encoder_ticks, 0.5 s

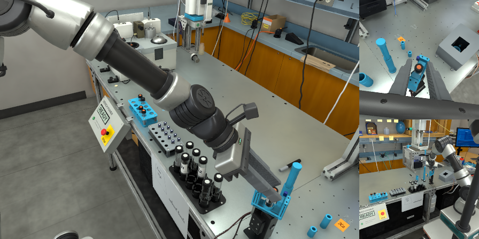R joints -26 38 -39 102 137 -14 86, 658 -171 193, 52 -52 -68, -72 -69 -2, 32. Torso joints 280. Camera 272 -387 667, 42 69 -60, 86 -50 2
1757,2479,1610,3214,3612,1889,3027,32,280

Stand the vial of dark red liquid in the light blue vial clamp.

1715,2399,1606,3246,3600,1831,3016,66,280
